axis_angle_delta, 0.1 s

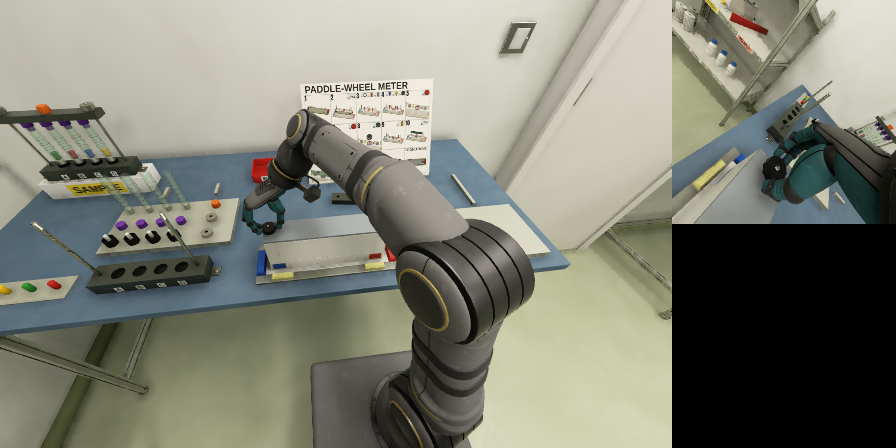R 391 250 138, 0 0 -100, -6 100 0, 29, tips 14 18 105, 22 59 106, 6 60 105. Base. Head -7 47. Camera 19 149 529, 68 -8 -73, -12 -99 0

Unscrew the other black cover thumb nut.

position: -0.1 0.0 0.1; rotation: 0.00 0.00 -1.00 34.5; gripper: 3.7; thumb: 0.0 -0.5 0.0; index: -0.1 0.5 0.0; middle: 0.0 0.4 0.0
base: 0.0 0.0 0.0
